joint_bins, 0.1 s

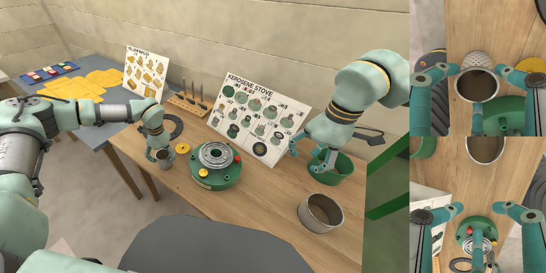R joints 103 47 -94 115 -116 111 78, 441 -218 260, 0 0 -100, -69 72 0, 52, tips 0 -34 147, 29 17 146, -30 17 146. L joints 84 48 -104 98 -121 86 39, 495 278 69, -1 0 -100, 98 21 -1, 63, tips 0 39 147, 35 -20 147, -35 -20 147. Torso joints 402. Base. Camera 106 16 638, 68 14 -72, 20 -98 0

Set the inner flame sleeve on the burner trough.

128 128 128 128 128 128 128 92 128 128 128 128 128 128 128 128 128 128 128 128 128 128 128 128 82 128 128 128 129 128 128 128 128 128 128 128 128 128
